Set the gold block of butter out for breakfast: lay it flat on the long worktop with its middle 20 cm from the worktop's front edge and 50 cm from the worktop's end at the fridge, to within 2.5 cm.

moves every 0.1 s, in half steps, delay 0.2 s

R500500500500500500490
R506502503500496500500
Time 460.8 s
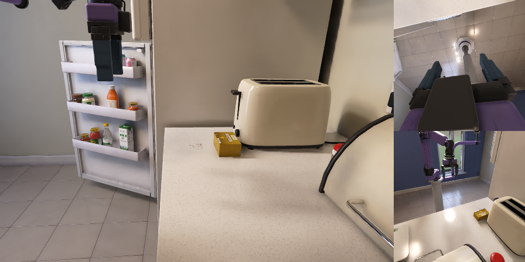C520 R457522386500600500510500400094e399453354

R517506509500490500500
R534510515500480500500
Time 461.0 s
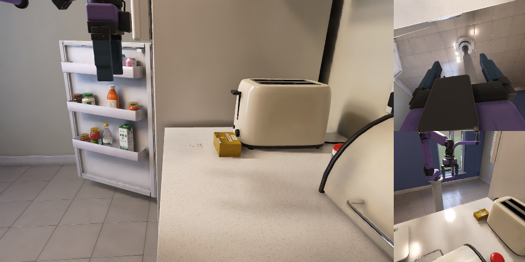C520 R458522387500600500512500401087e399453354

R551516524500470500500
R570524531500458500500
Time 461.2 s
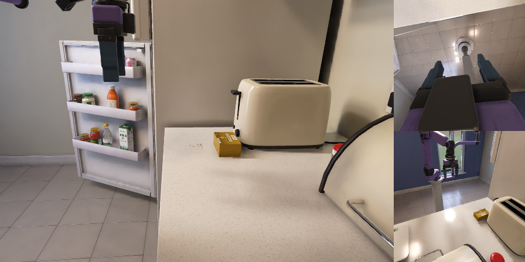C520 R462524389500600500521500402084e403453356

R587530540500448500500
R594534545500444498500
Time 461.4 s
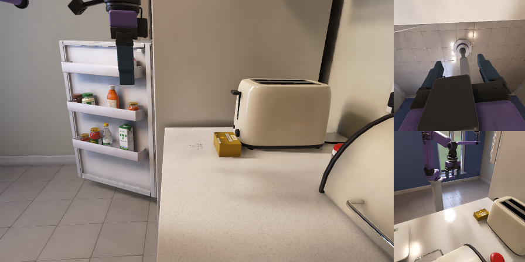C520 R468526392500600500533500406084e410455360

R598538545500440498500
R600540546500440498500
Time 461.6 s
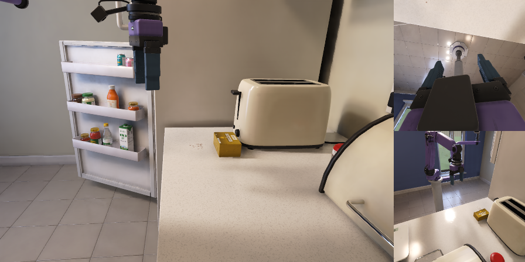C520 R479530396500600500553500415084e420458366

R600542546500440498500
R596546545500438498500
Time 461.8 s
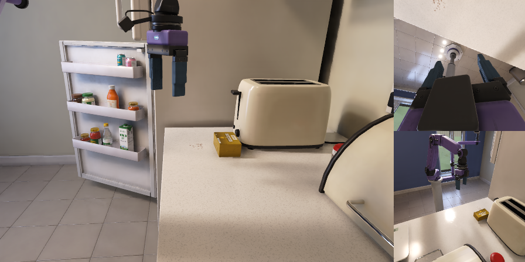C520 R490534401500600500571500429084e431464372

R594552545500438498500
R593558542500440500500
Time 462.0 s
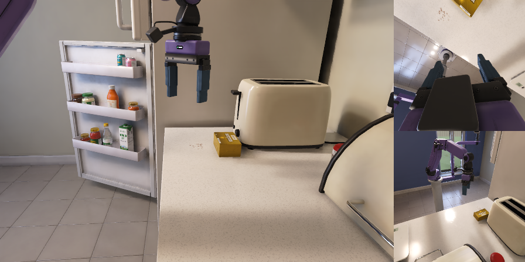C520 R503541407500600500588500453084e440472378

R587562540500442500500
R574566534502446498500
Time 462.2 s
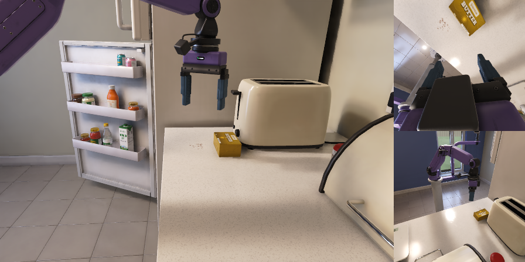C520 R511545411499600500595501469084e450482383

R555566527502452498500
R536558516500464498500
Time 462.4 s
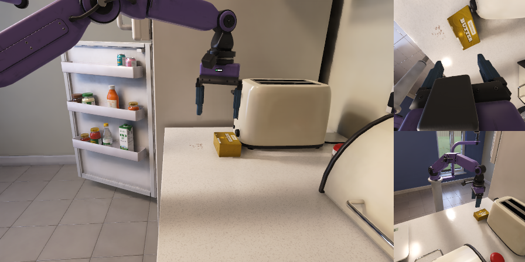C520 R519553415499600500599501490084e457493388

R519544509500476498500
R510526503500488498500
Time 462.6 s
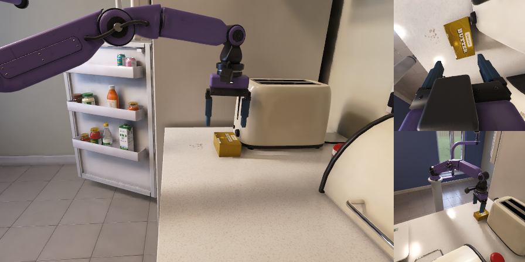C520 R523559417499600500600501504084e461501391

R504512503
R500506500
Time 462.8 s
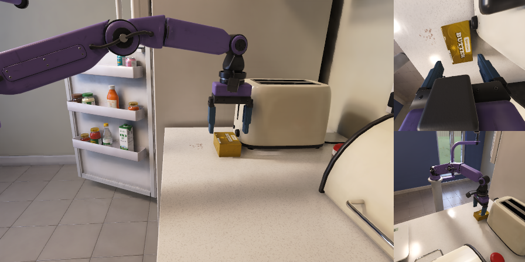C520 R524563417500600500600500510084e462503391

hold
hold
